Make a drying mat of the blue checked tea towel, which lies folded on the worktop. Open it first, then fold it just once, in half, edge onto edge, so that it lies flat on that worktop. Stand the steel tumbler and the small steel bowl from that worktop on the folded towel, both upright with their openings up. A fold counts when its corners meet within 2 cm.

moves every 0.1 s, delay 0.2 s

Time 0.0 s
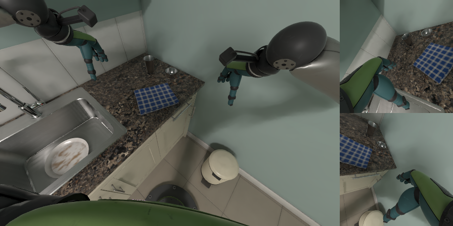C553 R548580328500600499498501600096t515488623i521606624m504606625r487607622l472604602e624560273 L435567346500600500501500400096t515512623i521394624m504394625r487393622l472396602e370513264

hold
L499500500
L495499502501499499500
L489498505502497499500
L481497508503496498500
L474495510504495497500e489515489
L467496511505493497500e487520487
L462499513506492496500e485526487
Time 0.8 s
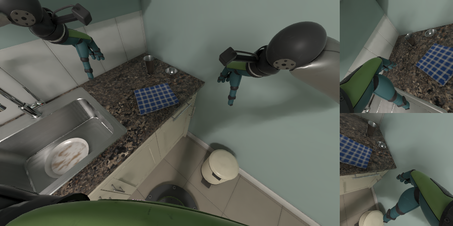C553 R548580328500600499498501600096t515488623i521606624m504606625r487607622l472604602e623560273 L430567348502600503505502400096t515512623i521394624m504394625r487393622l472396602e368517262

L457503515506492495500e484533487
L457507514505492495500e485538490
L458512515505492495500e487544493
L461519517505492494500e489549498
L468526519504494494500e493551504
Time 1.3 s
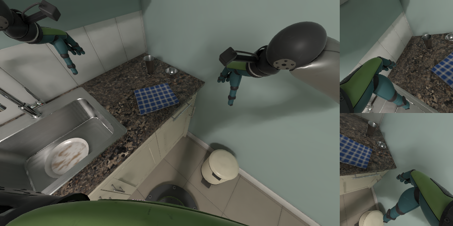C553 R548580328500600499498501600096t515488623i521606624m504606625r487607622l472604602e624560273 L410567356510599513519511403096t515512623i521394624m504394625r487393622l472396602e360532256

L478531522503496495500e498552511
L489535526502497496500e504553518
L501537529501499497500e509551525
L516535533502502498500e515547532
L529532535502504500500e520541536
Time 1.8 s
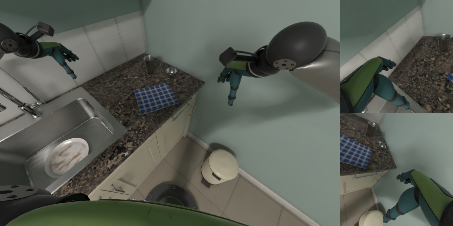C553 R548580328500600499498501600096t515488623i521606624m504606625r487607622l472604602e624560273 L395581367518596521531514406096t515512623i521394624m504394625r487393622l472396602e357560259

L539525536502506501500e525534540
L549519537503508503500e529527543
L555512535503509505500e532519544
L559505532504509506500e533512543
L560498529505509507500e534505540
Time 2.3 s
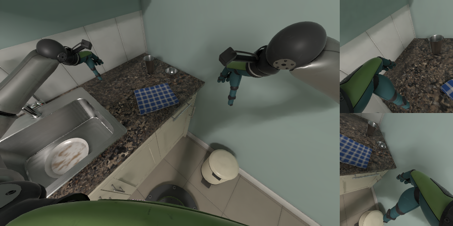C553 R548580328500600499498501600096t515488623i521606624m504606625r487607622l472604602e624560273 L413597386521595522522517404096t515512623i521394624m504394625r487393622l472396602e369581280

L560493525505509508500e534500538
L555490521506509509500e532496533
L548488517506508508500e528494527
L542487513505507507500e525492523
L535488510505505506500e520492518
